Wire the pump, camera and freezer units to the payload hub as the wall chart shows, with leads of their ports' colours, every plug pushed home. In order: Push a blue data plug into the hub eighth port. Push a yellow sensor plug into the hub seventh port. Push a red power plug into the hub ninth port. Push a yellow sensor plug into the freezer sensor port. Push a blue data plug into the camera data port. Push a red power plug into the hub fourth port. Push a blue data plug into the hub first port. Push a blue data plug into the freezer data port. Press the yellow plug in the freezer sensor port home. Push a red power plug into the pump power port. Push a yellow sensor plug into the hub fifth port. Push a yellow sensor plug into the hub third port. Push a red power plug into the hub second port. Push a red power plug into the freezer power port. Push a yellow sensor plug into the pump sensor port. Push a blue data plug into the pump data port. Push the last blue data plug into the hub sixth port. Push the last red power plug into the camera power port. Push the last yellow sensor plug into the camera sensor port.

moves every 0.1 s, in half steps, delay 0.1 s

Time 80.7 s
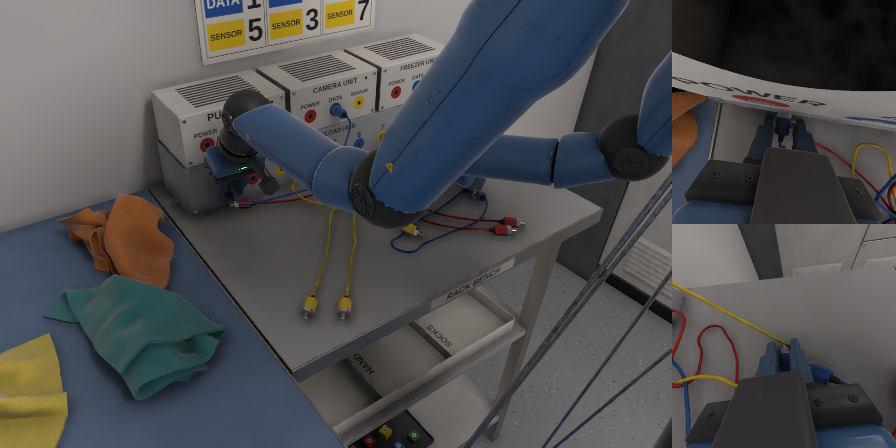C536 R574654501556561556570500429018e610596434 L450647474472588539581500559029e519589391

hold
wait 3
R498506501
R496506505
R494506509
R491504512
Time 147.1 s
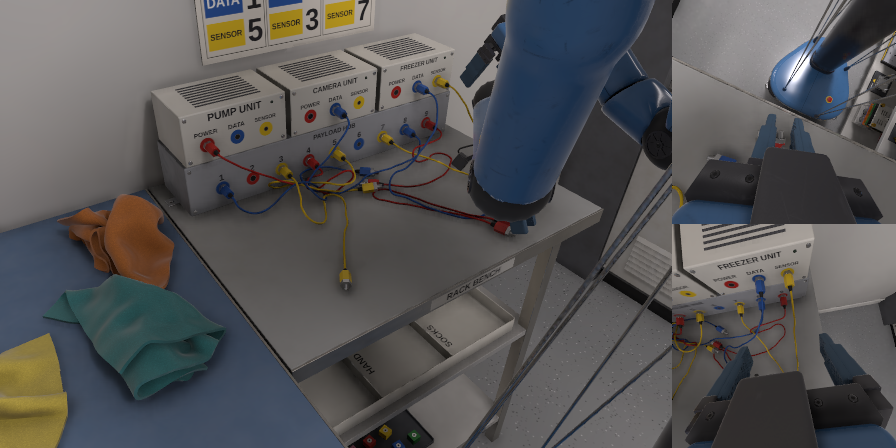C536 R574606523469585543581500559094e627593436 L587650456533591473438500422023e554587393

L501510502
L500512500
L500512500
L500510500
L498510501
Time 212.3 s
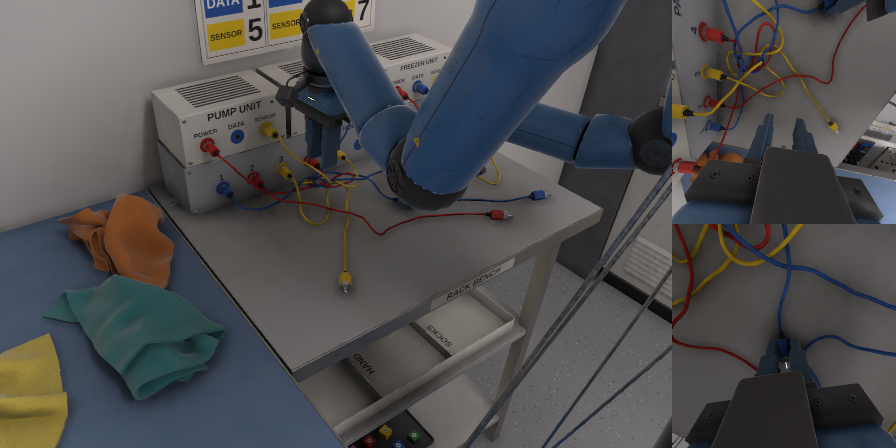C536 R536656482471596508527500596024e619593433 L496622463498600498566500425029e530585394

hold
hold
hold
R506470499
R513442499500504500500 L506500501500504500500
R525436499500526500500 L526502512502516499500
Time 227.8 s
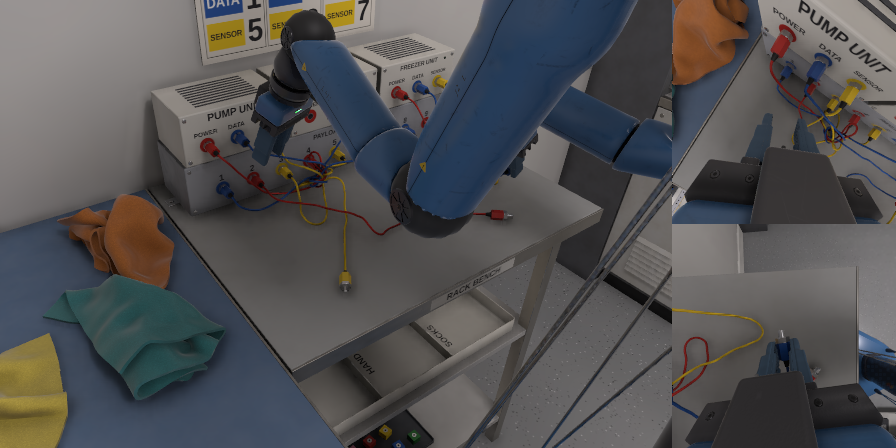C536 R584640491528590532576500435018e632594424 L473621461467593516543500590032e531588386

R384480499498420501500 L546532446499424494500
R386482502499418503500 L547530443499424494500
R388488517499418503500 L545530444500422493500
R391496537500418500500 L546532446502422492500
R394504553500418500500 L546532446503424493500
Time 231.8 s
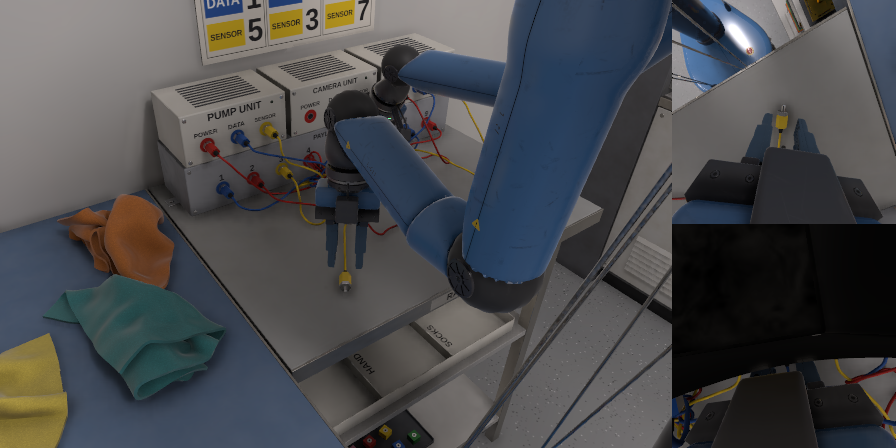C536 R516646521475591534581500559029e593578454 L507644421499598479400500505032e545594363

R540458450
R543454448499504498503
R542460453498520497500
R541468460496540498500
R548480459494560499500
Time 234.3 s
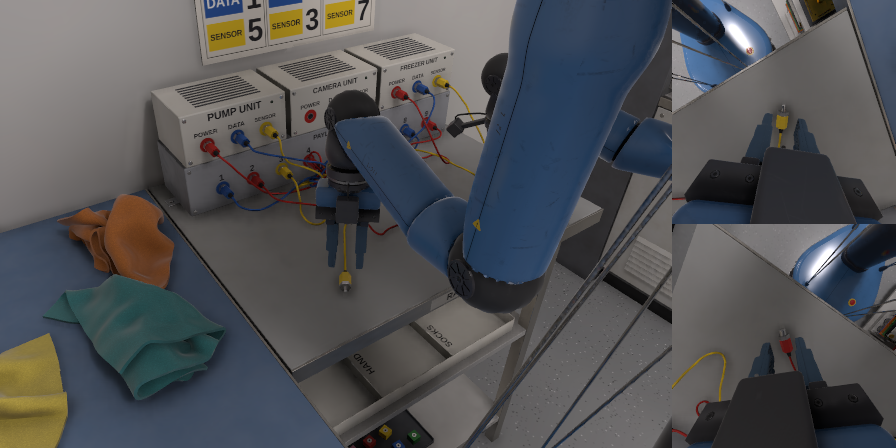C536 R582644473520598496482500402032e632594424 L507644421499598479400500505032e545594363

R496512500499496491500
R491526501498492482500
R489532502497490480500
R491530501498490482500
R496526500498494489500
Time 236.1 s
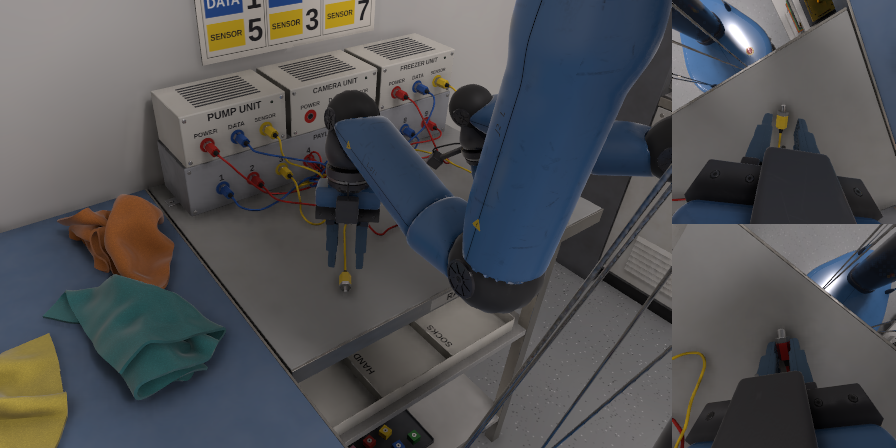C536 R580655473536593497490500400018e624594429 L507644421499598479400500505032e545594363

R485446507500462507500
R473448510499440510500
R456448516499428506500
R442450520502422499500
R435452521505422492500
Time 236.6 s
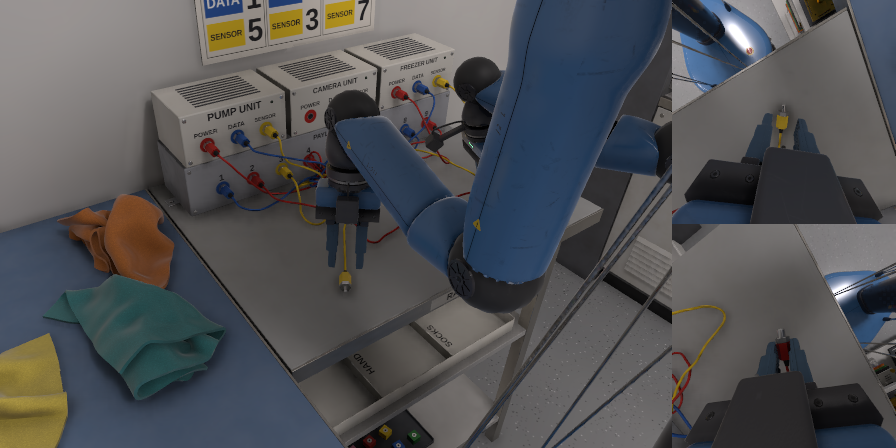C536 R574642475528595510533500406018e625594428 L507644421499598479400500505032e545594363

R432452523506422491500
R432456523504422495500
R432460523502420499500
R432462523500418500500
R431464521500420500500
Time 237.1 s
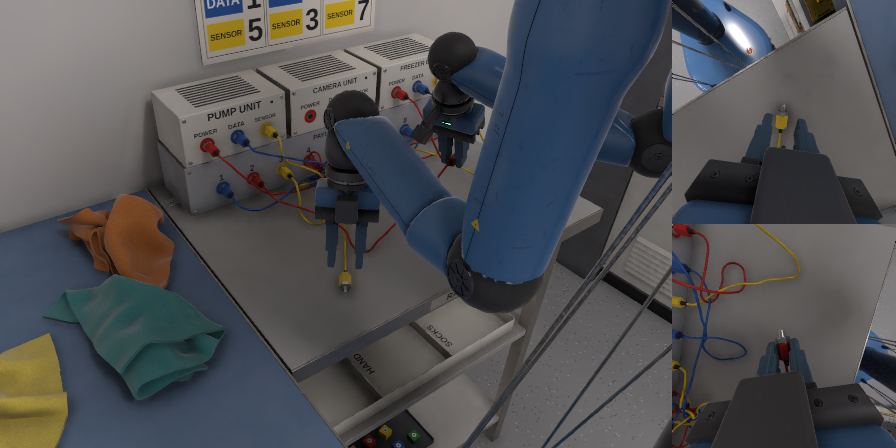C536 R557630481519594530585500447018e616592430 L507644421499598479400500505032e545594363

R427470519501420502500
R423476517501418502500
R422482515500420500500
R421488513500424500500
R416494509500440500500
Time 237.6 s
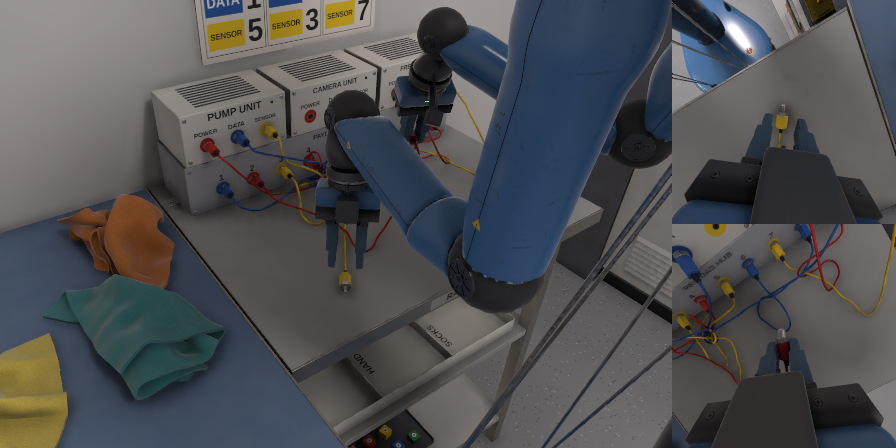C536 R534622487489593534595500530018e609590434 L507644421499598479400500505032e545594363

R411498508500462500500
R405500509501480502500
R401502511
R415502515
R430502520 L500500500
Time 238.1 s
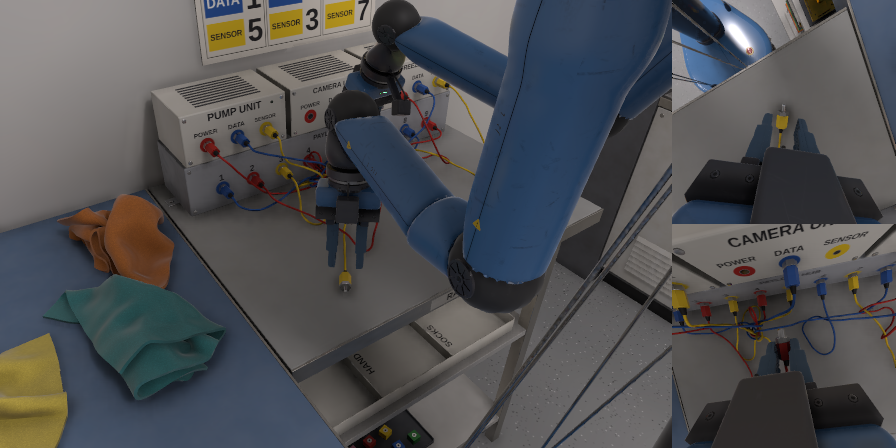C536 R509621490479593529580500560018e593582441 L507644421499598479400500505032e545594363

R448502530
R462502537
R476504534
R483502522
R492500510
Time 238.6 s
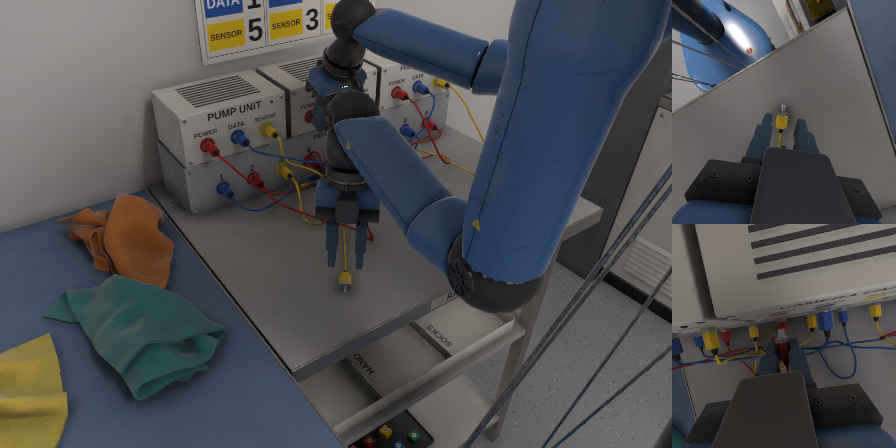C536 R495622498479593529580500559018e580572447 L507644421499598479400500505032e545594363

hold
hold
hold
hold
R497500507
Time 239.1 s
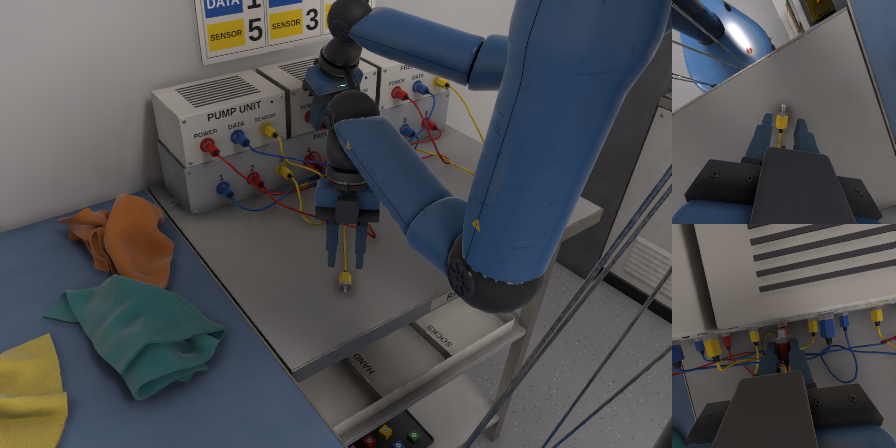C536 R494622499478593529581500559018e579570448 L507644421499598479400500505032e545594363

R495500510499500498500
R493500511
R492500510
R491498512
R488498519501502502500
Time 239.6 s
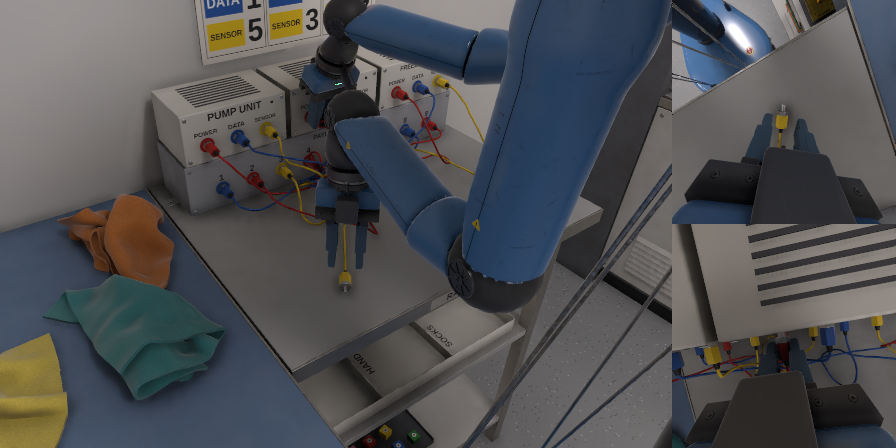C536 R492622501479594529580500559018e576568450 L507644421499598479400500505032e545594363

R484498524502502503500
R482496528505500504500
R482496528
R488496519
R493498511502500503500
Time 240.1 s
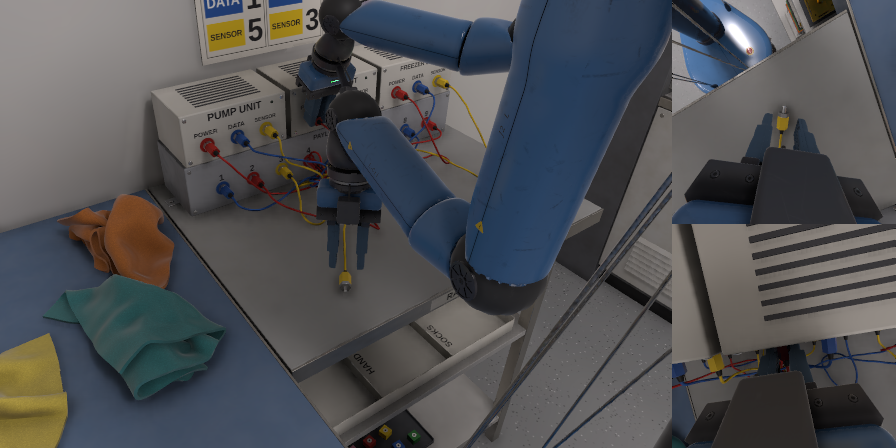C536 R491622503480594528581500559018e574564452 L507644420499598480400500505032e545594363

R499500503501500502500
R500500500
hold
hold
hold
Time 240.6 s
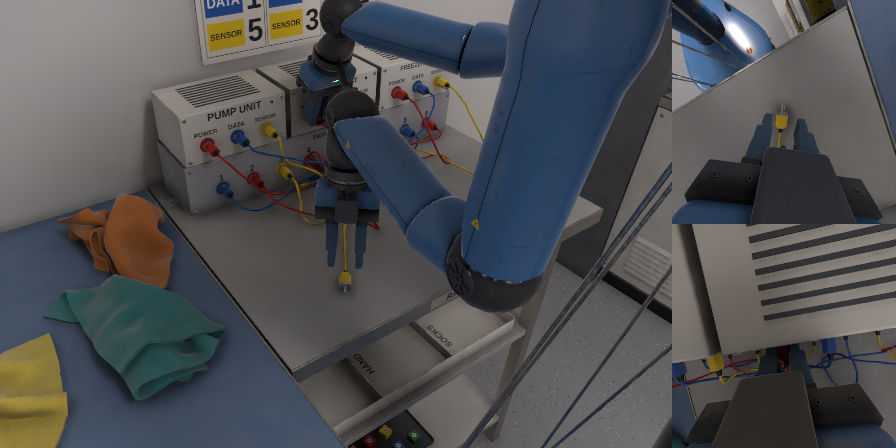C536 R491622503479594528580500559018e575566451 L507644421499598479400500505032e545594363

R501500502500502500511 L500514504491496501500
L500528507484492501500
L501532509482492502500
L500530507484492501500
L501526506488494500500
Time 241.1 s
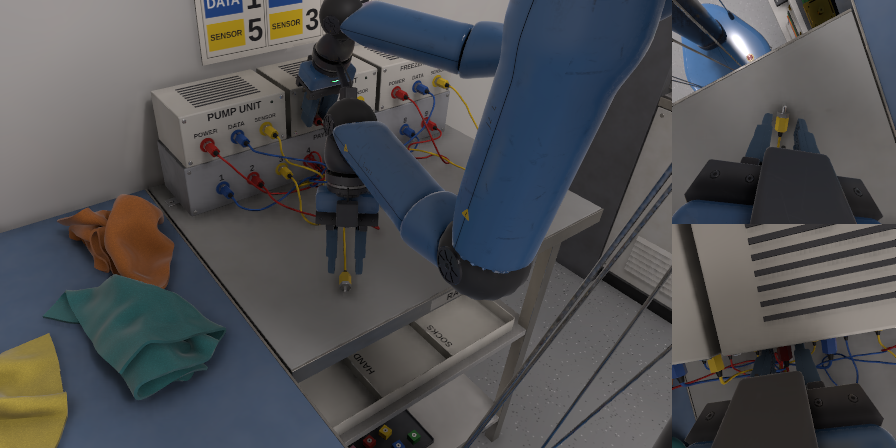C536 R491623504479594529581500559029e575565451 L507649422500595470400500501032e543594368

L501522502494496501500
L500516500
L500510500500500500468
L500506500
R500500500 L500504500
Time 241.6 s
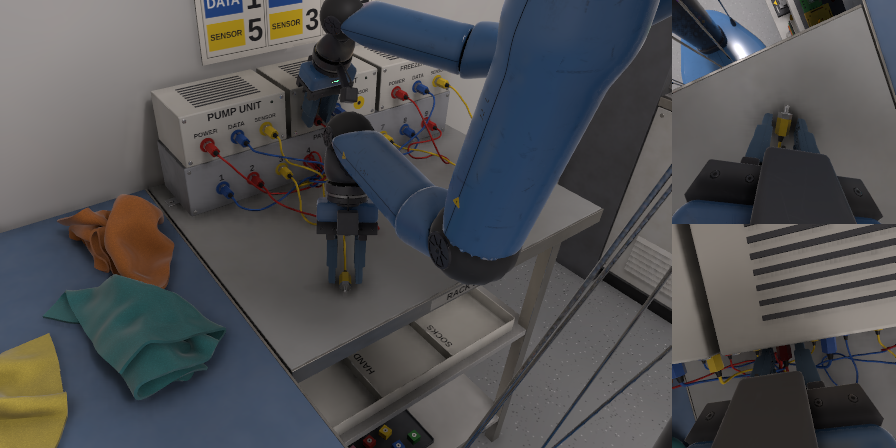C536 R491623503479594529581500559029e575565451 L507655423500593464400500497032e541593372

hold
hold
hold
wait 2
R515480482 L501480502504504500500
R531462467 L503460505507512500500
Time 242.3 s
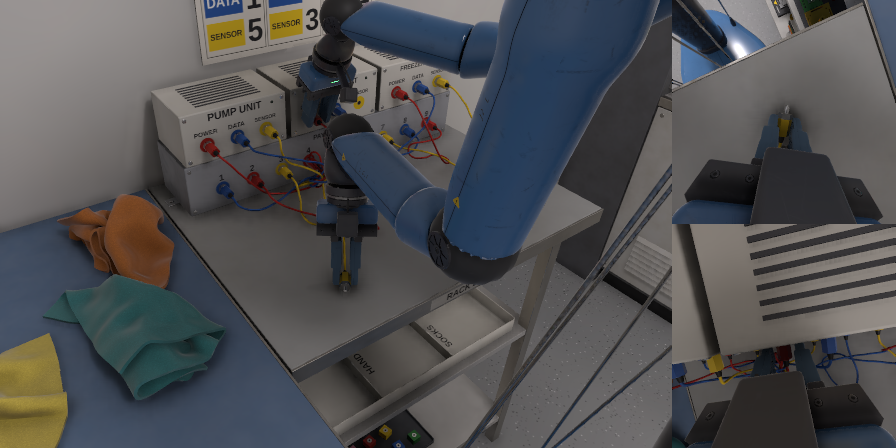C536 R491623503479594529581500559029e575565451 L507656423500593464400500498018e541593372

R550458471501500502500 L506456513509528499500
R569462486504500502500 L509462523509544499500
R590474508504500502500 L515458540510558496500
R603484530505500504500 L519454557511568495500
R609488539507500503500 L521454569507572496500
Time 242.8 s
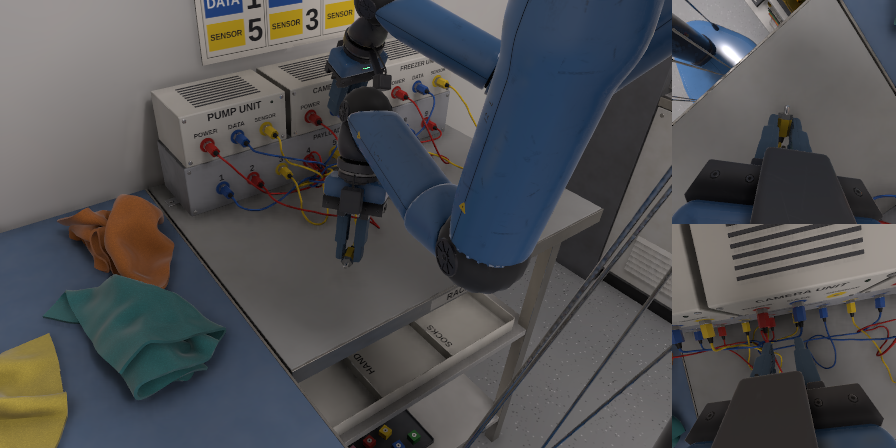C536 R506613499477592531581500559029e589578445 L509644428492596474405500530018e543594370

R611488540507500503540 L523456575500574500500
R611488540508500505540 L525458574496574505500
R610488538508500505540 L525458574494574509500
R610488538507500503540 L524452570492570514500
R609488539507500503540 L522446566494566513500
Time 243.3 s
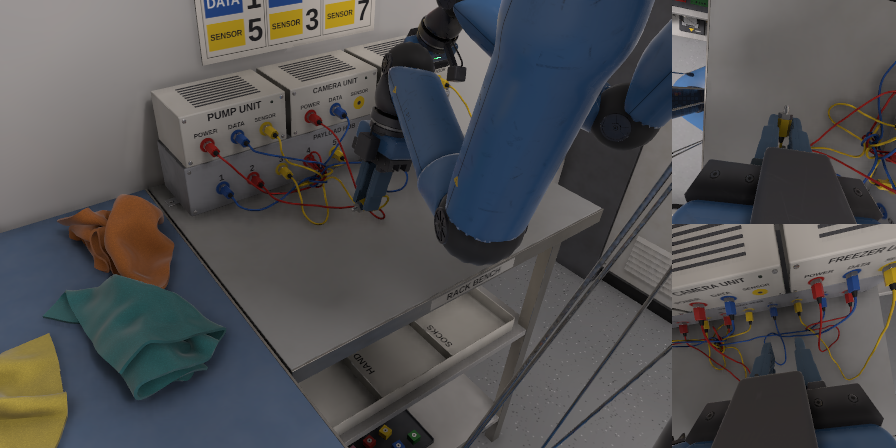C536 R537610509473589536581501559037e610589442 L515632449475596485448500585018e544592380

R602490536508500505540 L520450567498566508500
R595490533507502503528 L518458571499566503500
R582490530504502502500 L515470578500570500500
R566492523504500502500 L515482585500574500500
R548496517504500502500 L512492589500576500500
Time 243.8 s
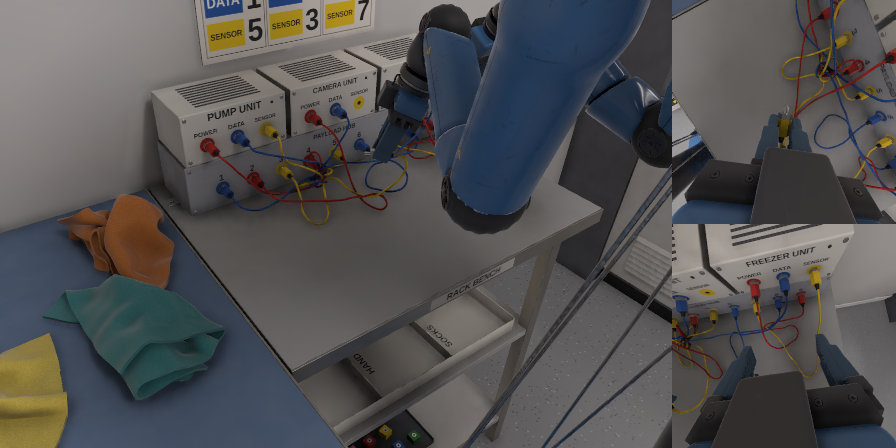C536 R562607518470586541581500559084e623593437 L521621466464593501504500600018e546589390

R533498512 L511496590502578499500
R518498506 L508500589502578499500
R506498501 L505504588502572499500
L503504585502548499500
L501504582502522499500
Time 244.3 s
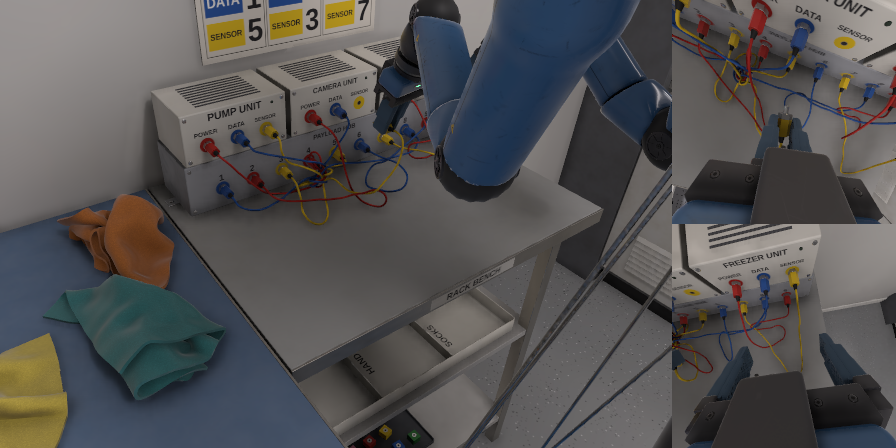C536 R572606521468585542581501559094e626593436 L524619493475593527574500567018e544584400

L492506571
R500500500 L481510561500502500500
L477510550
L477508540
L482506528502498499500
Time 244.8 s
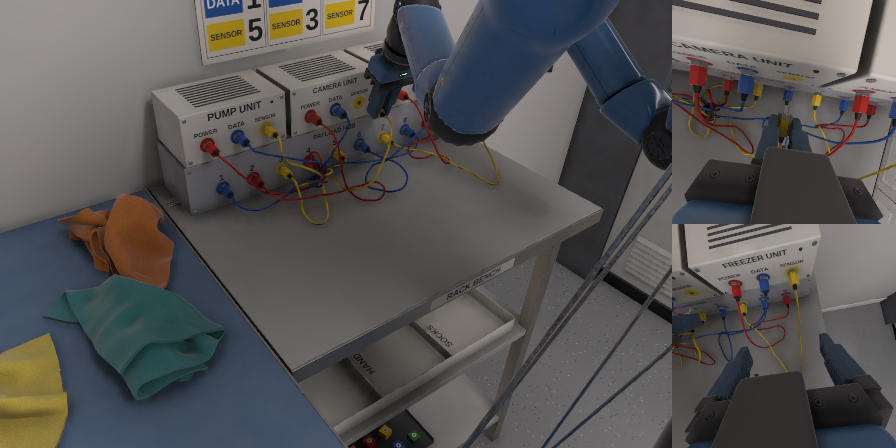C536 R572606522469585542581500559094e626593436 L521622512478593529581501558018e542573416

L487502517
L494500509
hold
hold
L498500504
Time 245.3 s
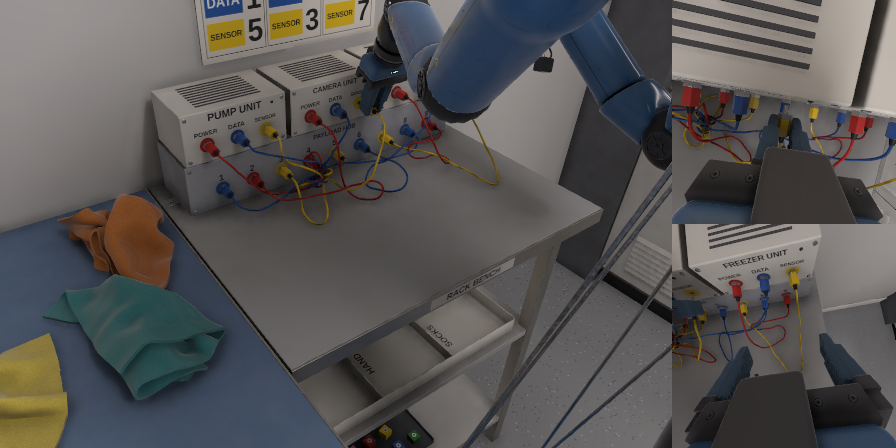C536 R572606522469585542581500559094e626593436 L518623517479593529581500559018e540569420

L494500509
L492500510
L492500510
L490498514
L487498517501500502500
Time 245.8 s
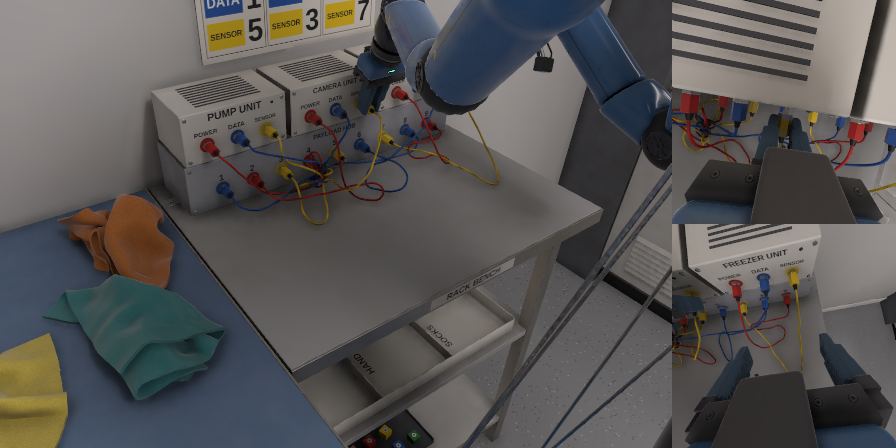C536 R572606522469585542581500559094e626593436 L516623519479593529581500559018e539566423

L483498522504500502500
L481496526
L482496525
L487496517
L494498509504500502500
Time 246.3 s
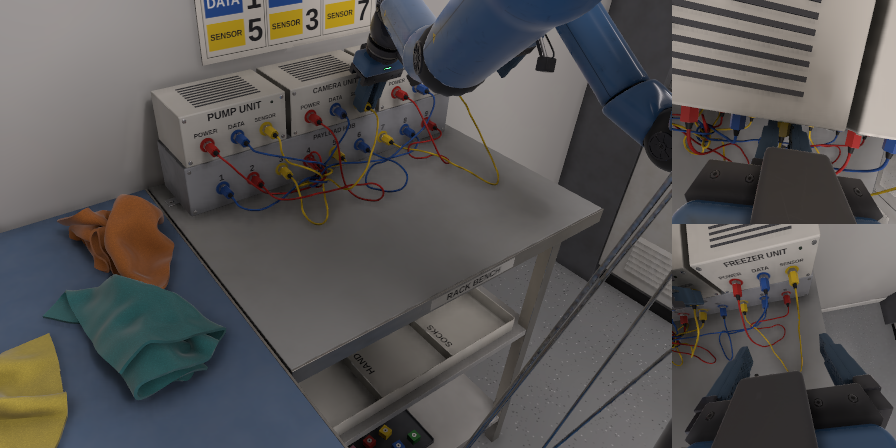C536 R572605521468585543581500559094e626593436 L515623521479593528581500559018e538562426

L500500500503500501500
L502500499
hold
hold
hold
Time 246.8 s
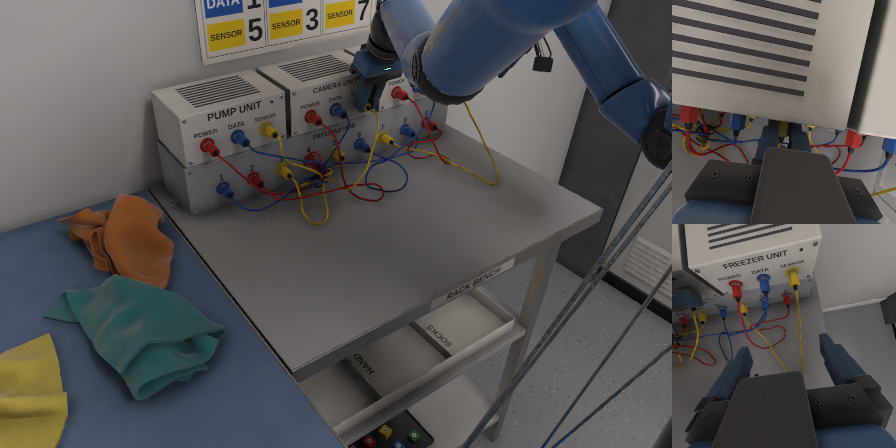C536 R572606522469585542581500559094e626593436 L515623521479593529581500559018e539564425

L500500500500498500511
hold
hold
hold
hold
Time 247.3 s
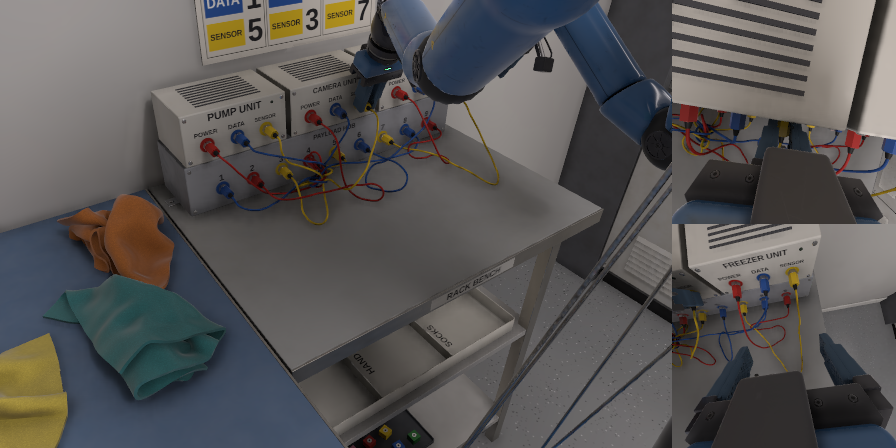C536 R572606522469585542581500559094e626593436 L515623521478593530580500559020e539564425

hold
L503496498
L513482483
L521466466
L513462449
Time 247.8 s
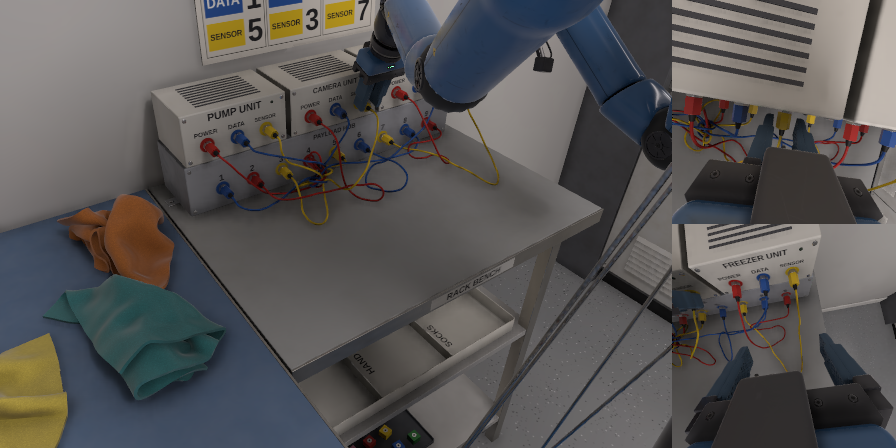C536 R572606522469585542581500559094e626593436 L517620519478593530580500559029e539566423

L498464436501500502500
L472472421502500503500
L451482413505500504500
L440488410506500506500
L437488410506500506540
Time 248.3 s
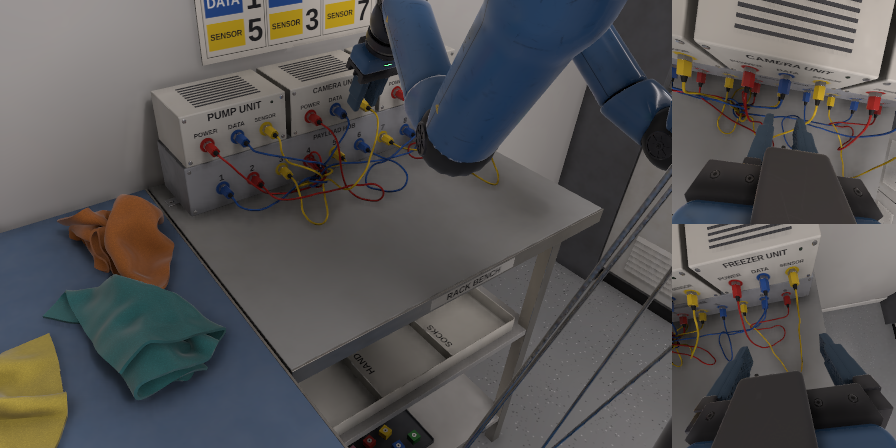C536 R572606522468585542581501559094e626593436 L511612499476591533581500559029e540580406

L435488411505500504540
L435488411506500506540
L437488410506500506540
L438488411506498506540
L441488416505498504532
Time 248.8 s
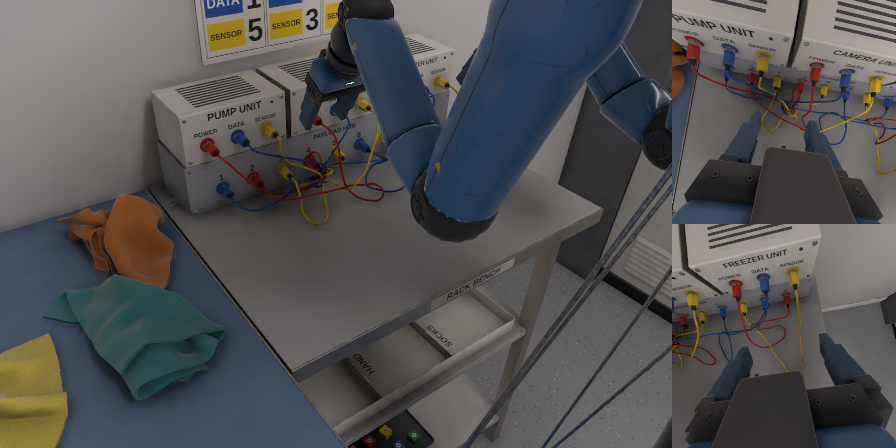C536 R572606522468585542581500559094e626593436 L494608474472588539581500559068e537589386

L447490425505500504500
L457492437505500504500
L464494449
L471494461502498503500
L482496474
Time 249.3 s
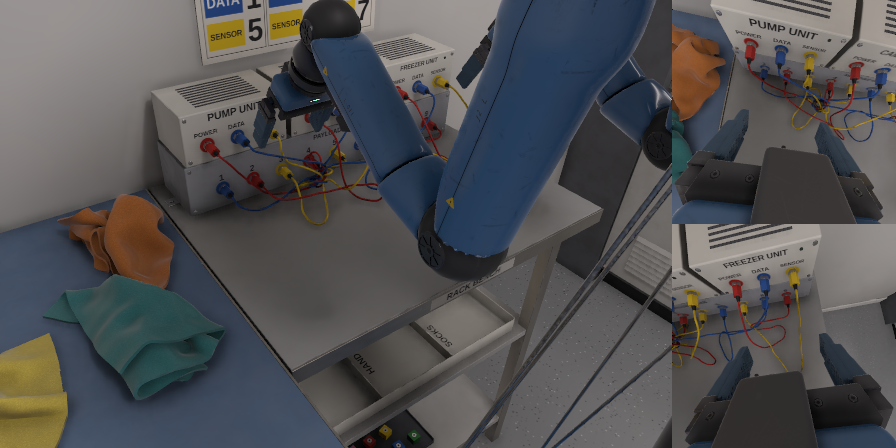C536 R572606521469585542581500559094e626593436 L481606456469585543581500559094e538593373

L492498486
L497498495
hold
hold
hold
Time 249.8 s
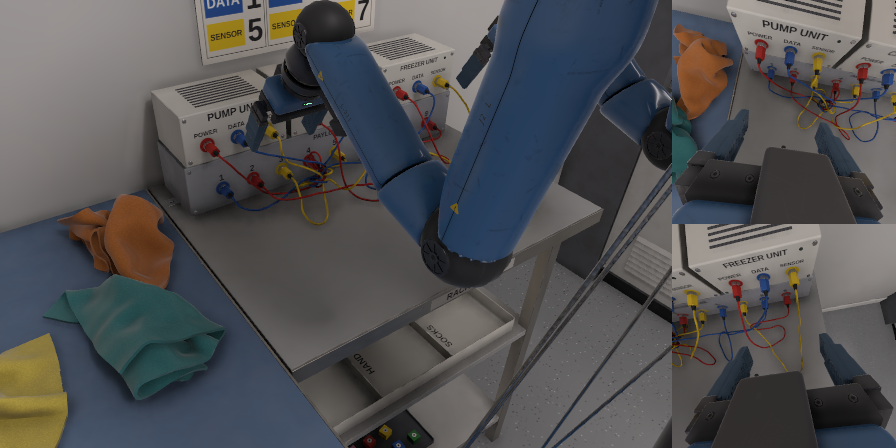C536 R572606522469585542581500559094e626593436 L479606453468585543580500559094e539593371

hold
L500500500
hold
hold
hold
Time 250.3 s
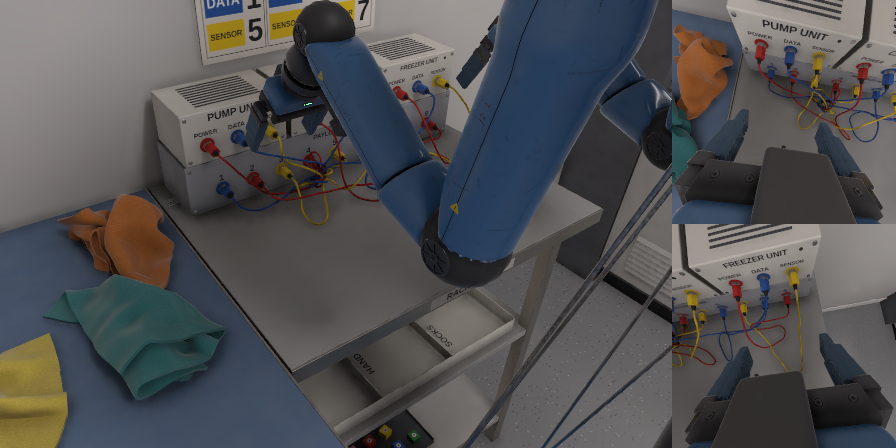C536 R572606522469585542581500559094e626593436 L479606453468585543580500559094e539593371

done
